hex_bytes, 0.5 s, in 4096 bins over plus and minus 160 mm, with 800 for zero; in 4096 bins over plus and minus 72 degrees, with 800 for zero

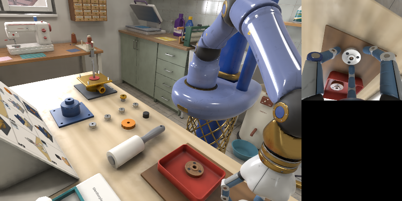R 240 387 235, 0 100 0, -82 0 -57, 63, tips 0 -40 147, 35 20 146, -34 20 147. Base. Camera 410, 3 48 88, 100 -6 0

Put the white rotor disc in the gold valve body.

800800800800800800A758008748007B27D78008577CF804800800800
